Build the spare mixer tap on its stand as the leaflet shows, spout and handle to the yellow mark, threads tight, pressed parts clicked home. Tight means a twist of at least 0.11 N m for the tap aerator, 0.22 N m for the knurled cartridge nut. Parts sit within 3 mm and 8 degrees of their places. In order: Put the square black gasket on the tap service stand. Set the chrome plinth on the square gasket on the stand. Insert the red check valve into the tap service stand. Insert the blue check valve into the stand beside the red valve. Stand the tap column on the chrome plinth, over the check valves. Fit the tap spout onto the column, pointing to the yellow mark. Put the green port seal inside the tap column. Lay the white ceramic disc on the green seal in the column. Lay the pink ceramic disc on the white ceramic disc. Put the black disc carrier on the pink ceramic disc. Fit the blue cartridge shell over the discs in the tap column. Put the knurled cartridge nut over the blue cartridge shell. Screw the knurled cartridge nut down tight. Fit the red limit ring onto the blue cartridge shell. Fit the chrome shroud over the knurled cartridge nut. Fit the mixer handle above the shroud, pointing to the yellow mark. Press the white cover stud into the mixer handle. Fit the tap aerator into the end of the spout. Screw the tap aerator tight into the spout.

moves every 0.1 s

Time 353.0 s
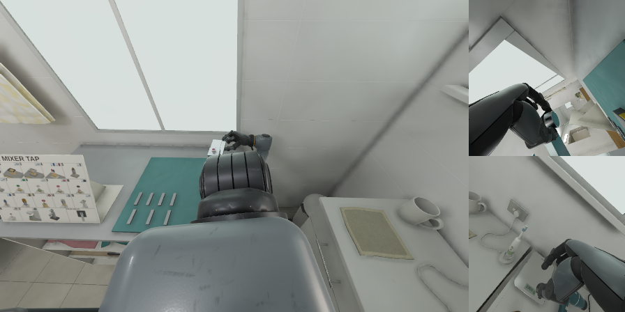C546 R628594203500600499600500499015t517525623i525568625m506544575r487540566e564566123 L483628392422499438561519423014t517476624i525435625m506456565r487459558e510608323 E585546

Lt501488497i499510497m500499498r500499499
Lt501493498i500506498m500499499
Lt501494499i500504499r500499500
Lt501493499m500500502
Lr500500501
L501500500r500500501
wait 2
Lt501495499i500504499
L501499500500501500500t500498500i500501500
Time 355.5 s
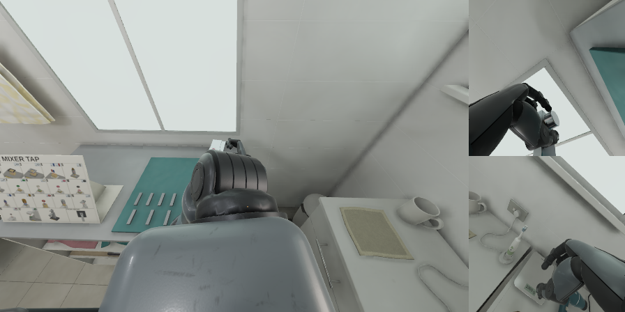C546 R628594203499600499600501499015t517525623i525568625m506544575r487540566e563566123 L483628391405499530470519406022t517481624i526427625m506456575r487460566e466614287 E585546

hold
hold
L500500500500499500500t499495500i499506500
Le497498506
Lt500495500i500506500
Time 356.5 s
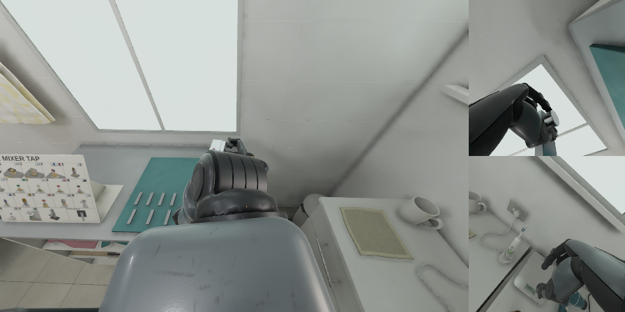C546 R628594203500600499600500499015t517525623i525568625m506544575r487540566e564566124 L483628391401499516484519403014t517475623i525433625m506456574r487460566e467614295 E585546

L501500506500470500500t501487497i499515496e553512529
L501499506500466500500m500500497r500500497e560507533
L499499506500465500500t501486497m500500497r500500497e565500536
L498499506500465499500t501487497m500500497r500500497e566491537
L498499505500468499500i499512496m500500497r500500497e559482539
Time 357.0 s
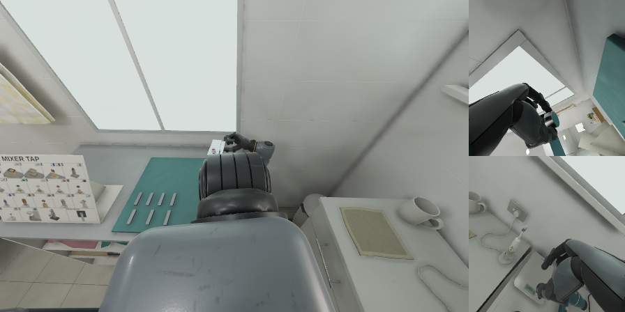C546 R628594203500600499600500499015t517525623i525568625m506544575r487540566e563566123 L483628392411499454545519413013t517475624i525435625m506456569r487460561e498615312 E585546

L498499504500473500500e544476538
L499499502500484500500m500500497r500499497e524483525
hold
Lm500500497
Lm500500497r500499499
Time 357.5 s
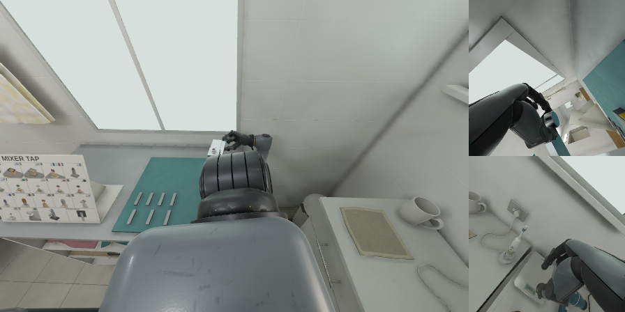C546 R628594203500600499600500499015t517525623i525568625m506544575r487540566e564566123 L483628392422499438561519423013t517475624i525434625m506456565r487459558e510608323 E585546

hold
hold
Lt501493499i500506499
L501500499500501500500t500499500i500500501m500500501r500501500
Lt500501500i500499500
L501500499500503500500t500502500i500499500
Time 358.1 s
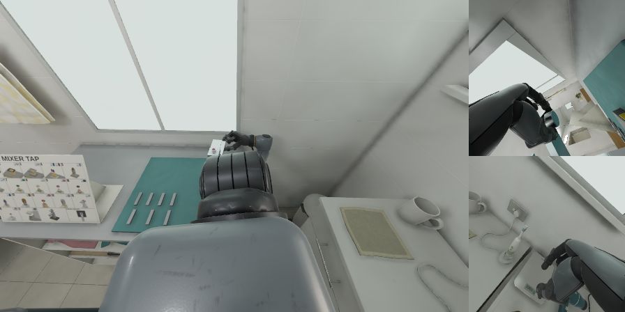C546 R628594203500600499600500499015t517525623i525568625m506544575r487540566e563566123 L484628392421499439560519422015t517476624i525432626m506456564r487459557e510609322 E585546

L501500498500513500500t500503500i500499499
L502500496499523500500t500503500i500498500
L502500494499530500500t500505500i501495500m500500504r500500504
L502499493500534500500t500503500m500500506r500501506
L501499493500535500500m500500506
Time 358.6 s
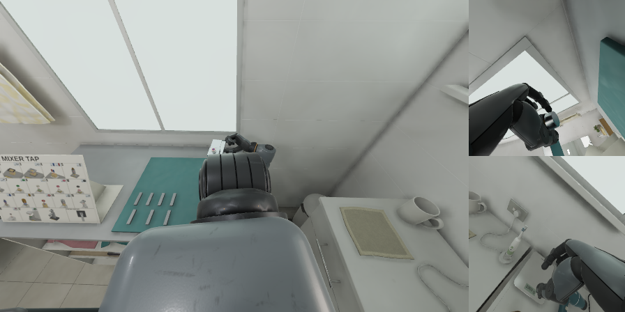C546 R628594203499600499600501499015t517525623i525568625m506544575r487540566e563566124 L484628392403499478522519404022t517481624i526428625m506456568r487460561e496619302 E585546

L500499493500535500500m500500506r500500505e440500457
L499500494500532501500t500499500r500500504e433489471
L498501495500527501500m500500503e437482483
L498501497500517500500m500500502e461486492
hold
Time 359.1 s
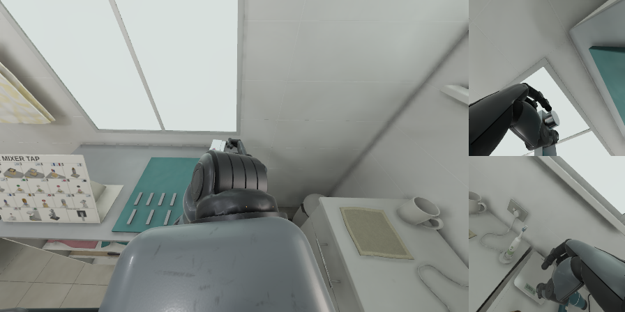C546 R628594203500600499600500499015t517525623i525568625m506544575r487540566e564566124 L484628391404499529471518406022t517480624i526427625m506456574r487460566e467615288 E585546

hold
hold
hold
hold
hold
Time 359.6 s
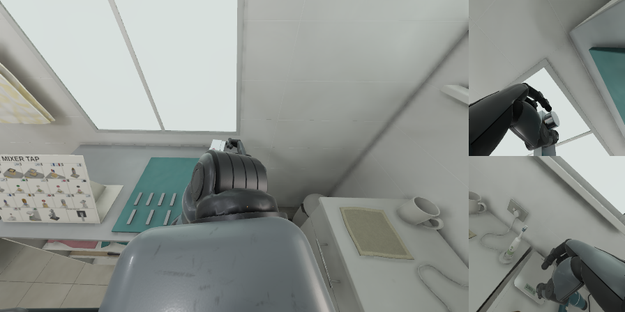C546 R628594203500600499600500499015t517525623i525568625m506544575r487540566e563566123 L484628391405499530470518406022t517480624i526427625m506456575r487460566e466615288 E585546

L499500500
L499500500
hold
hold
Lt500497500i500504500e498499504
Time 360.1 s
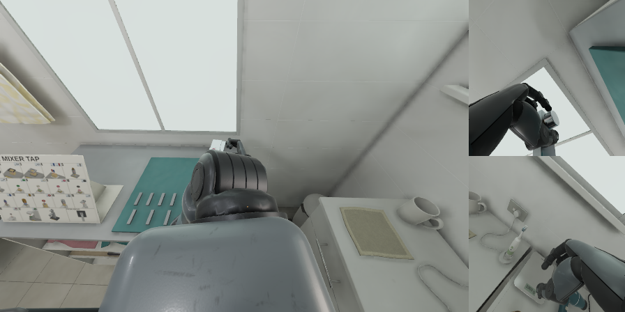C546 R628594203500600499600500499015t517525623i525568625m506544575r487540566e563566123 L483628391405499530471518406022t517480624i526427625m506456575r487460566e466614287 E585546

L500499500500499500500t500495500i499506500
Lt500495500i499506500e497497507
L500500500500499500500t500495500i500507500e495496508
L500500500500499500500t500495500i500502500e496497508
L500500500500497500500t500498500i500504499e499499509
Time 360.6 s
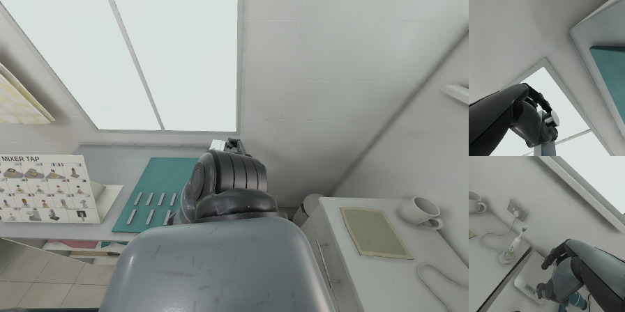C546 R628594203500600499600500499015t517525623i525568625m506544575r487540566e563566123 L483628391404499528472519406015t517476624i525432626m506456575r487460566e464613291 E585546

L500500502500488500500t500494498i499509497m500500498r500500499e514504519
L500500505500477500500t500490497i499514496m500500497r500500497
L500500507500469500500t501487496i499516495e553512529
L500500507500466500500t501487497i499514496m500500497r500500497e560507533
L500499506500465500500t501486497m500500497r500500497e564500535
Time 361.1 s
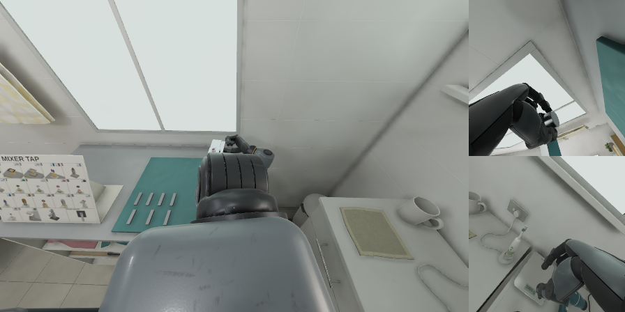C546 R628594203500600499600500499015t517525623i525568625m506544575r487540566e563566123 L483628391401499486514519403013t517476623i525435625m506456572r487460563e484617304 E585546

L498498506500465500500m500500497r500500497e565491536
L498499505500468499500m500500497r500500497e558482538
L498500504500473499500e545476537
L499499502500484499500m500500497r500499497e525483524
hold
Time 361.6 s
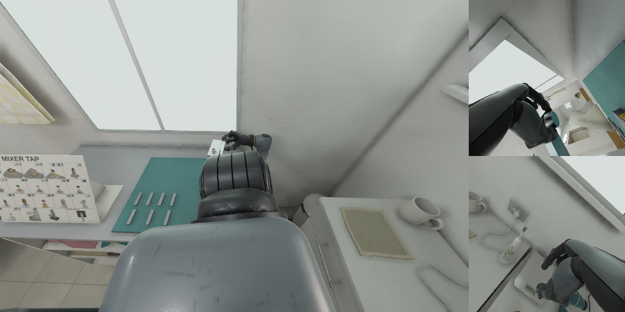C547 R628594203500600499600500499015t517525623i525568625m506544575r487540566e563566123 L483628392422499438561519423013t517476623i525435625m506456567r487459559e510608322 E585546

L500499499500500500500m500500497
Lr500499499
hold
Lm500499498r500499499
hold
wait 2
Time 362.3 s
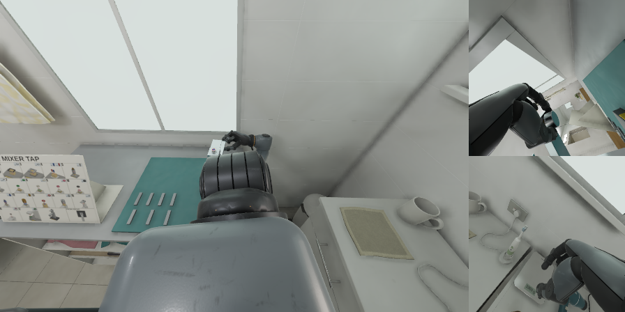C546 R628594203500600499600500499015t517525623i525568625m506544575r487540566e563566123 L483628392421499438561519423014t517475623i525435625m506455563r487458557e510609322 E585546

L501499499
hold
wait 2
Lt501493499i500507499
L501500500500501500500t499500500i500501500
Lt500501500i500499500
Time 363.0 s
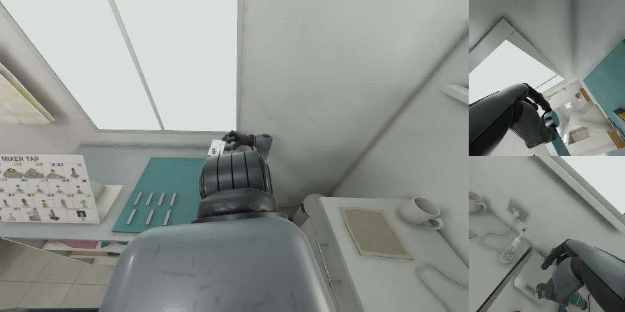C546 R628594203500600499600500499015t517525623i525568625m506544575r487540566e563566123 L483628392421499438560519423014t517475624i525434625m506455563r487458557e510609322 E585546

L500499499500503500500t500502500i500499500
L501500498499513500500t500502500i500498500
L502500496499523500500t499503500i500498500
L502500494500530500500t500505500i501494500m500501504r500501504
L501499493500534500500m500500506r500502506
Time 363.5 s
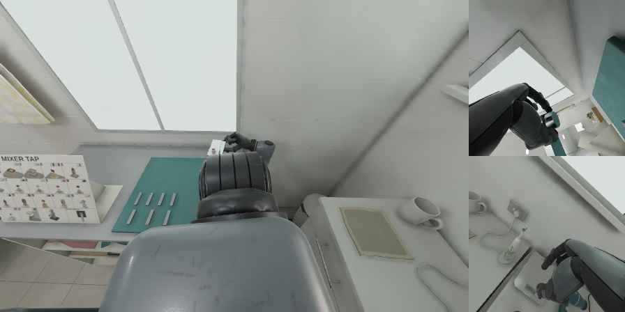C546 R628594203499600499600501499015t517525623i525568625m506544575r487540566e563566123 L484628392406500465534519408020t517480624i526430625m506455564r487458557e500617308 E585546

L501499493500535500500i500497500m500499507r500502506
L500499493500535501500t500501500m500500506r500501506e440500458
L499500494500532501500m500500505e432489472
L498501495500527500500t499499500m500501504r500500503e437482483
L498501497500516500500e461486492
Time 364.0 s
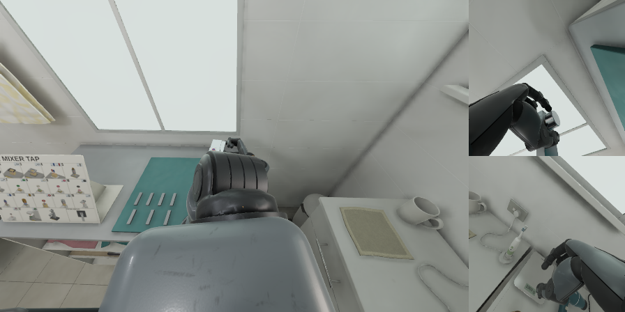C546 R628594203500600499600500499015t517525623i525568625m506544575r487540566e564566123 L484628391403499525475519405024t517482624i526427625m506456573r487460566e470616288 E585546

L499501499500506500500m500500502
Lm500500501
hold
Lt500499500
hold
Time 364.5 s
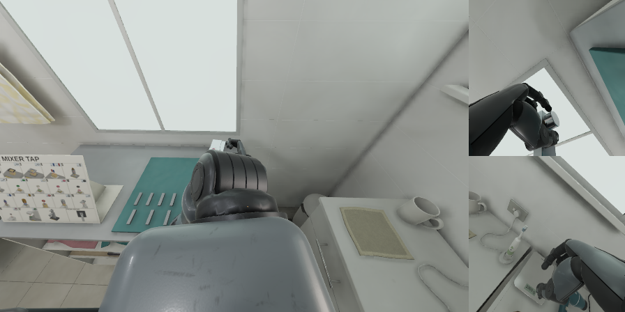C546 R628594203500600499600500499015t517525623i525568625m506544575r487540566e563566123 L484628391405499530470519406023t516481624i526427625m506456575r487460566e466614288 E585546

L498499501
hold
hold
hold
hold
Lt500498500i500504500
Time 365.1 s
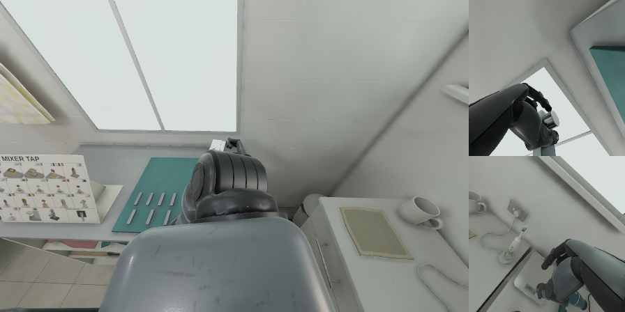C546 R628594203500600499600500499015t517525623i525568625m506544575r487540566e563566123 L483628391405499530470519406023t517481624i526427625m506456575r487460566e466614288 E585546

L500500500500499500500t500495500i499507500e497498506
Lt500495500i499507500e495497509
L500500501500499500500t500495500i499507500
L499500500500499500500t500495500i500503499e497497507
L499500500500497500500t500497499i500505498e498497510
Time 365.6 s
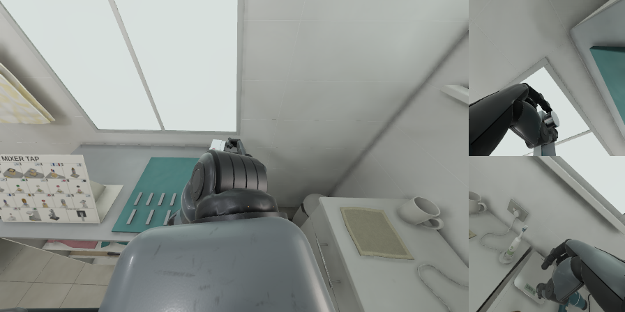C546 R628594203500600499600500499015t517525623i525568625m506544575r487540566e563566123 L483628391404499528472519406016t517477624i525434626m506456575r487460566e464613291 E585546

L500500502500488500500t500492498i499510497m500500498r500499498e514503519
L501499505500477500500t501488497i499515496m500500497r500500497
L501500506500469500500t501487497i499516495
L500500506500466500500i499514496m500500497r500500497e560507533
L499499506500465500500m500500497r500500497e565501534
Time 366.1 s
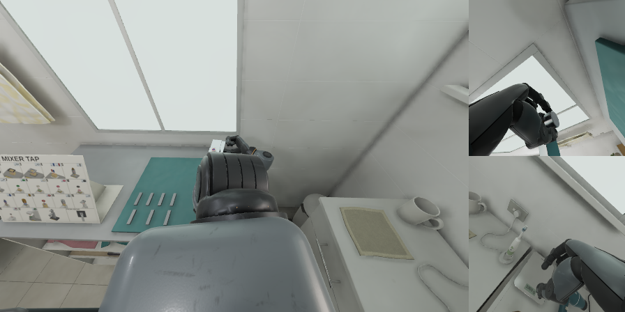C546 R628594203500600499600500499015t517525623i525568625m506544575r487540566e563566123 L483628392401499486514520403014t517476624i525435625m506456572r487460563e483617305 E585546

L498498506500465500500m500500497e566492536
L498499505500467499500m500500497r500500497e559483538
L499500504499473499500e545476537
L500499502499484499500m500500497r500499497e525482524
L500499500
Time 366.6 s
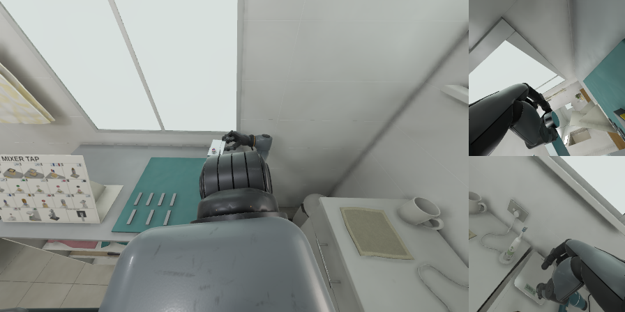C547 R628594203500600499600500499015t517525623i525568625m506544575r487540566e563566123 L483628392422499438561518423014t517476624i525435625m506456567r487459559e510608322 E585546

Lm500500497r500499498
hold
hold
Lm500499498r500499499
hold
hold
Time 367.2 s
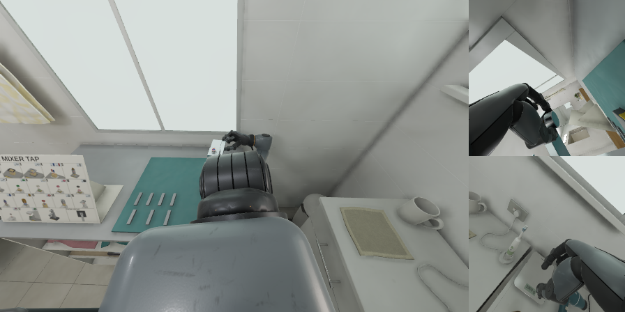C546 R628594203500600499600500499015t517525623i525568625m506544575r487540566e563566123 L483628392422499438561518423014t517476624i525435625m506455563r486458556e510608323 E585546

hold
L501499499
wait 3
Lt500493499i499507498
L501500499500501500500t500501500i500501500
L501500499500502500500i500499500
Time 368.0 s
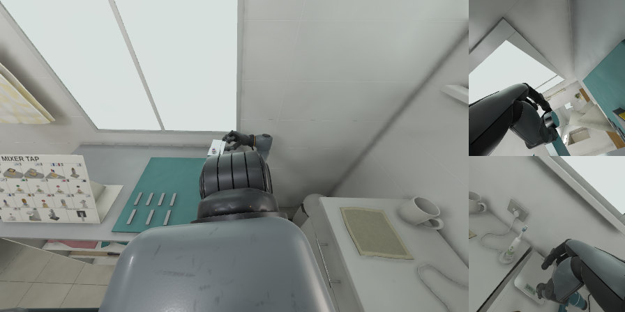C546 R628594203500600499600500499015t517525623i525568625m506544575r487540566e563566123 L484628392421500439560519422016t517477624i525434625m506455563r486458556e510609322 E585546

L501500499500503500500t500502500i500499500e501505492
L501500497500512500500t500502500i500498500e495515475
L502500496500523500500t500503500i500498500
L502499494500530501500t500506500i501493500m500501504r500501504
L501499493500534501500t500504500m500502507r500502506
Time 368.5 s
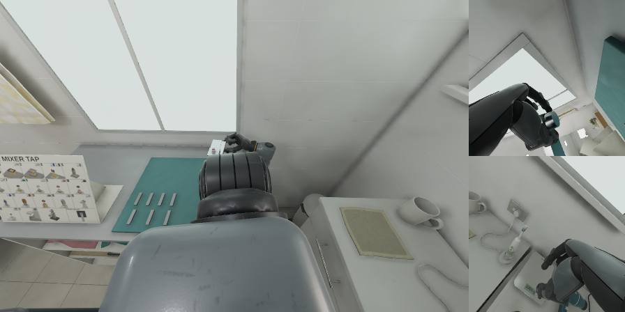C546 R628594203499600499600501499015t517525623i525568625m506544575r487540566e563566123 L484628392404500471528519406023t517481624i526429626m506456565r487458558e503617307 E585546

L500500492500536500500i501496499m500502508r500502508e448513447
L500500493500535500500m500500507e440502455
L499500494500532501500m500499505r500500504e435492468
L498500495500527501500e439484480
L498501497500516500500m500500502r500500502e461487490
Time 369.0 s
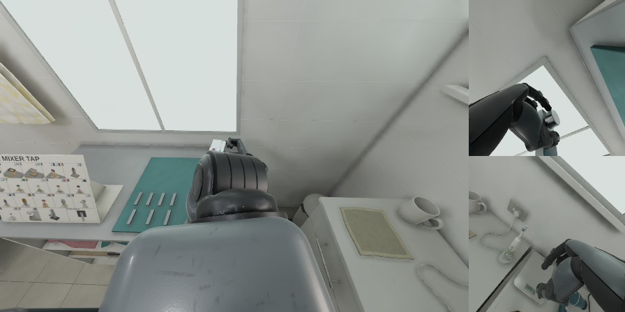C546 R628594203500600499600500499015t517525623i525568625m506544575r487540566e564566124 L484628390404499528473519406025t517483624i526426625m506456574r487460566e472617286 E585546

L499501499500506500500
hold
Lt500498500
hold
Lt500498500
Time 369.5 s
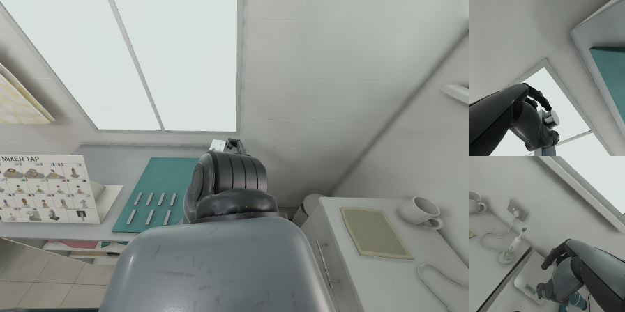C546 R628594203500600499600500499015t517525623i525568625m506544575r487540566e563566123 L483628390405499530470519406024t517482624i526426625m506456575r487460567e468616285 E585546

hold
L499500501
hold
hold
hold
Lt500495500i500504500
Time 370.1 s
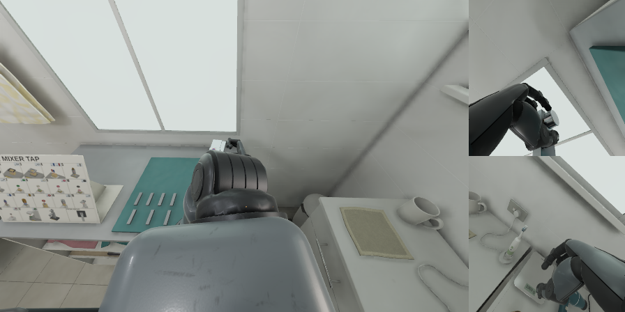C546 R628594203500600499600500499015t517525623i525568625m506544575r487540566e563566123 L483628391405499530471519406023t517481624i526427625m506456575r487460567e468616285 E585546

L500500500500499500500e497498505
Le495497508
L500500500500499500500t500496500i500504501
Lt500496500e496498507
L500500501500497500500t499496500i499504500
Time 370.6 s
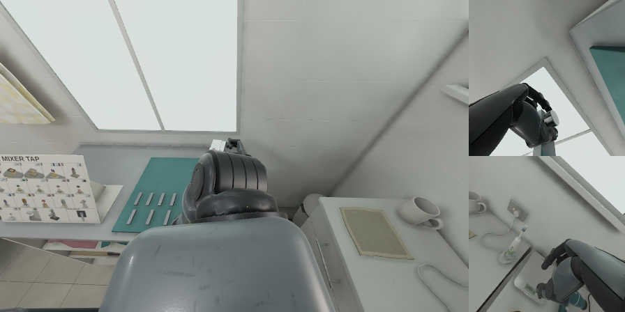C546 R628594203500600499600500499015t517525623i525568625m506544575r487540566e563566123 L483628391404499528472519406015t517475624i525431626m506456575r487460567e466614288 E585546

L500500503500488500500t500499499
L500500505500477500500t500494499i499507498m500500499r500500499e537510526
L501500506500469500500t501489497i499512496m500500497r500500497
L501500507500466500500t501486497i499513496
L500499507500465500500m500500497r500500497e558496542
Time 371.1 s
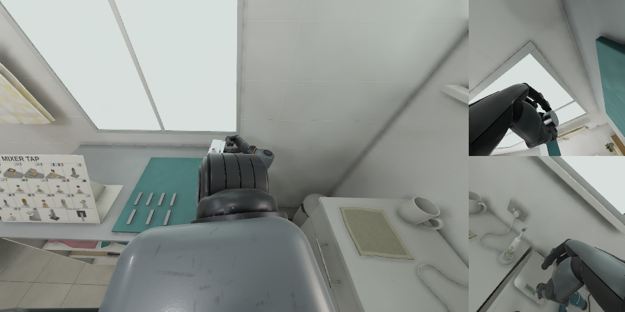C546 R628594203500600499600500499015t517525623i525568625m506544575r487540566e563566123 L483628391402499479520520404013t517475624i525434625m506457570r487460564e485618303 E585546

L498498507500465499500m500500497r500500497e561489542
L498499506500467499500m500500497r500500497e557481541
L499500505499472499500m500500497r500500497e543474541
L500500503500484499500e522481527
Lm500499497r500500497
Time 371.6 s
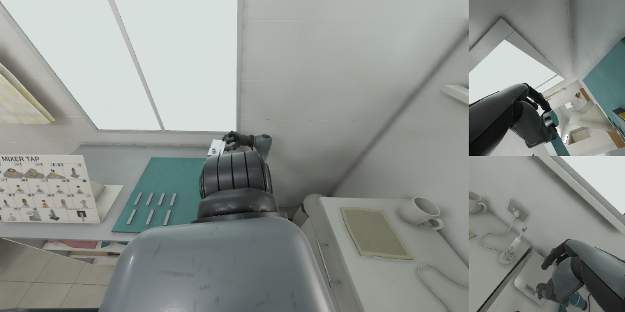C546 R628594203500600499600500499015t517525623i525568625m506544575r487540566e563566123 L483628392422499438561519423013t517475624i525434624m506457566r487460560e509609322 E585546

L500499501
hold
Lm500499499r500499499
hold
Lt501489498i499508498
Lt501496499i500503499
L501499501499501500500t500501500i500499500m500501501r500501501
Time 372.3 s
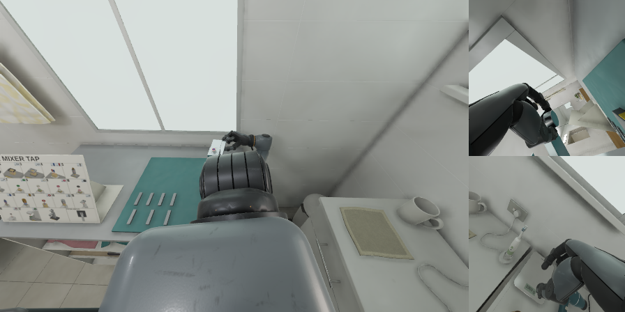C546 R628594203500600499600500499015t517525623i525568625m506544575r487540566e564566123 L483628392421500438561519423015t517476624i525434625m506455563r487459558e510609323 E585546

L502499501t500501500i500499500
L502500500500503500500t499501500i500498500
L502500499500513500500t499502500i500498500
L503500496500523500500t500504500i501495500m500500501r500500501
L502500494500530500500t500504499m500500505r500500504
